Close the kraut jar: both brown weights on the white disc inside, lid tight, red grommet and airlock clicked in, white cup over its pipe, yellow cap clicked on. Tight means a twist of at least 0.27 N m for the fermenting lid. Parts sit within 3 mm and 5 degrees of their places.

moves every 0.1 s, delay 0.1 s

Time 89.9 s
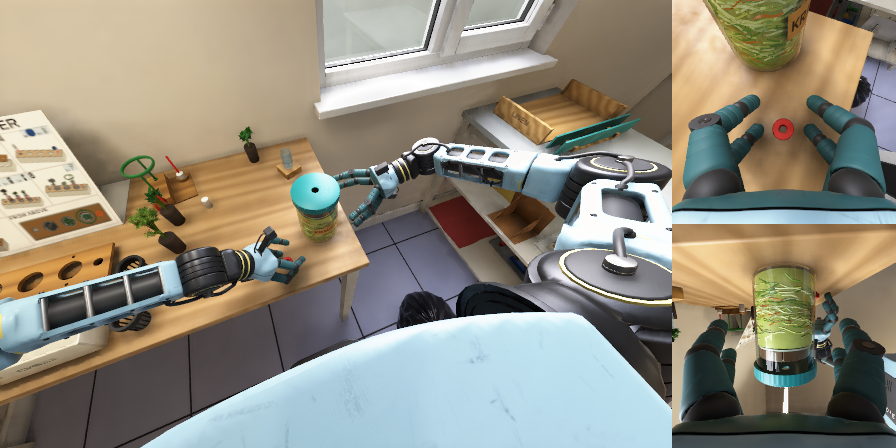C558 R508616342412538470531499405112t519434631i519566631m481566631r481434631e602565303 L471633309549574546569500428045t518530631i519469631m481469631r481531631e385568242

Lt500490500i500510500m500511500r500489500
Lt500488500i500512500m500512500r500488500
Lt500489500i500511500m500512500r500488500
Lt500495500i500505500m500505500r500495500
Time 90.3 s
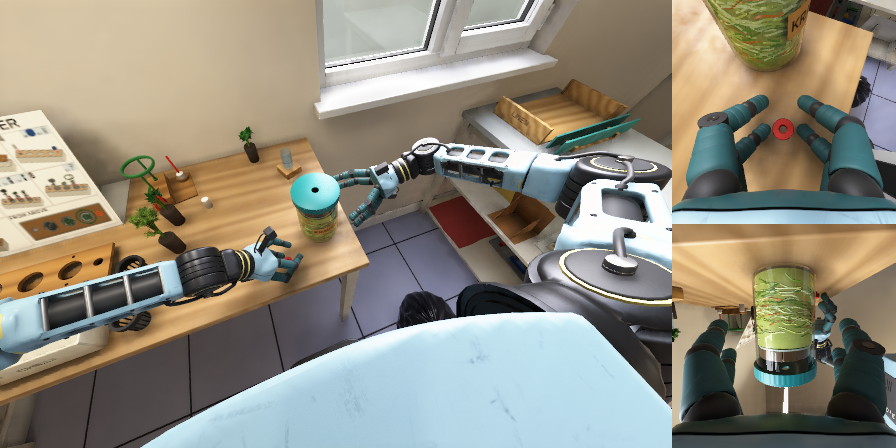C558 R508616342412538470531499405112t519434631i519566631m481566631r481434631e602565303 L471633309549574546569500428022t518518631i519480631m481480631r481520631e385568242

Lt500497500i500505500m500505500r500495500
Lt500498499i500503499m500504498r500495498
Lt500495498i500508498m500509497r500490497
Lt500494497i500509496m500512495r500488495
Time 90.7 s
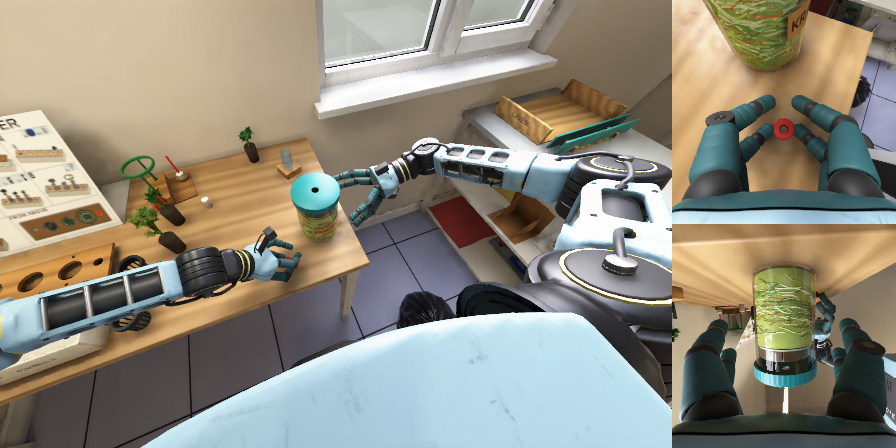C558 R508616342412538470531499405112t519434631i519566631m481566631r481434631e602565303 L471633309549574546569500428013t518514630i519485630m481481631r481518631e385568242

Lt500495498m500512496
hold
Lt500499500
hold
hold
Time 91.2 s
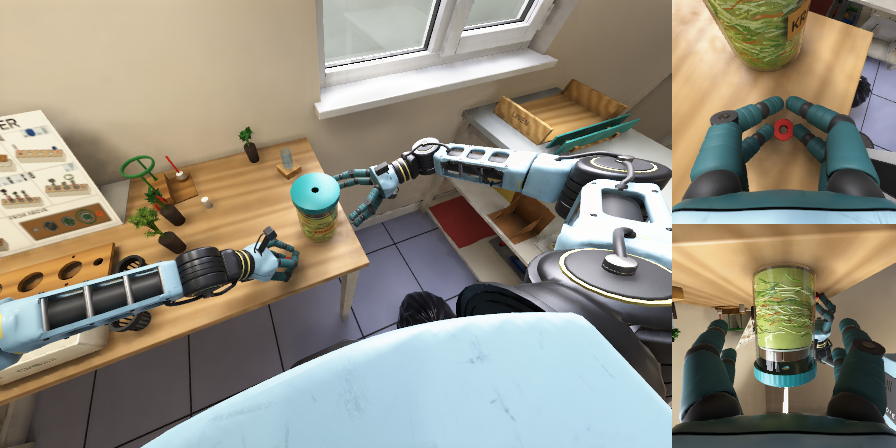C558 R508616342412538470531499405112t519434631i519566631m481566631r481434631e602565303 L471633309549574546569500428001t518509628i519492627m481482631r481517631e385568242

L500487499
L500472499
L500454499500498501500
L501440498500495501500
L502429498500492501500e495469501
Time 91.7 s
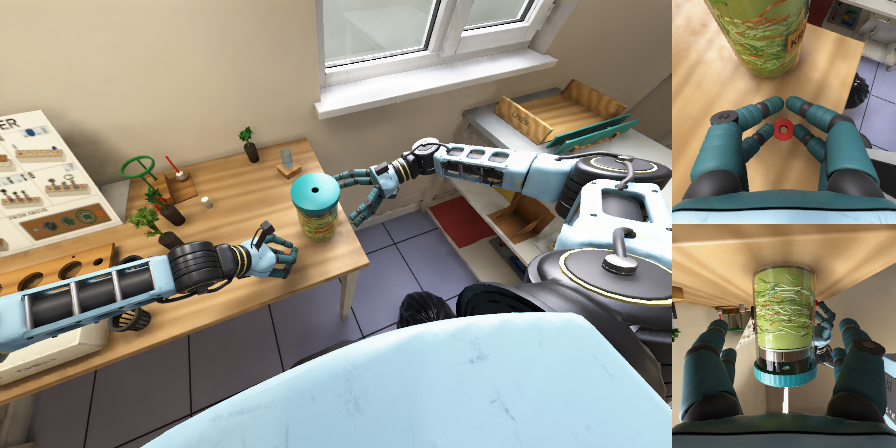C558 R508616342412538470532499405112t519434631i519566631m481566631r481434631e602565303 L471623309548574547570500429001t518509628i519492627m481482631r481517631e383562242

L503421500500490500500e497463504
L507419507500489500500
L513423515500488500500
L524441531500489500500
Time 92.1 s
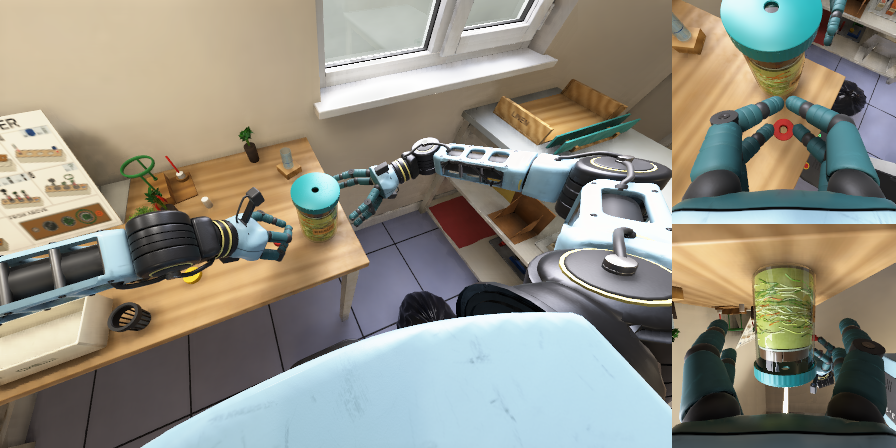C558 R508616342412538470532499405112t519434631i519566631m481566631r481434631e602565303 L473595311541574553579500438001t518509628i519492627m481482631r481517631e384550245

L533463544500490500500
L536485548500492500500
L532498543501494500500
L521502528
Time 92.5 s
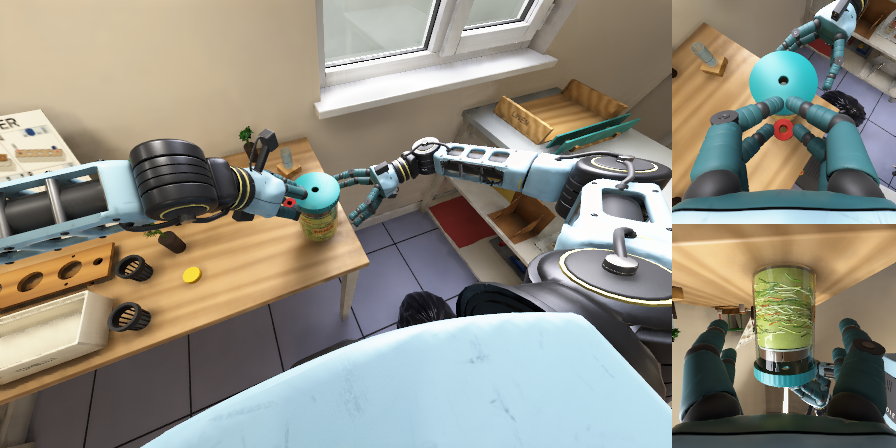C558 R508616342412538470531499405112t519434631i519566631m481566631r481434631e602565303 L482586324536575556584500446001t518509628i519492627m481482631r481517631e396546261

hold
hold
hold
hold
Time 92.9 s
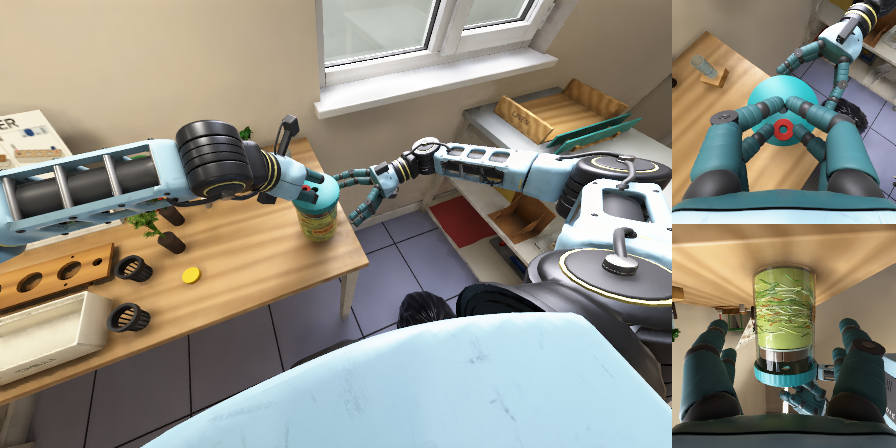C558 R508616341412538470531499405112t519434631i519566631m481566631r481434631e602565303 L486587329534575557585501448001t518509628i519492627m481482631r481517631e399546264

hold
L504502506498500501500
L507504512495500502500
L509506516494500503500
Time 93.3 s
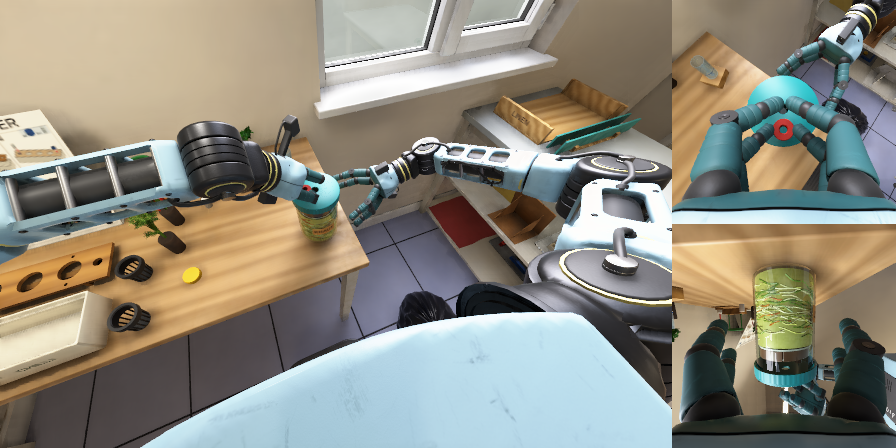C558 R508616342412538470531499405112t519434631i519566631m481566631r481434631e602565303 L487587331534575556585501448001t518509628i519492627m481482631r481517631e401546265

L509506516494500503500
L508507513495499503500
L506506510496499502500
L504507506495500503500
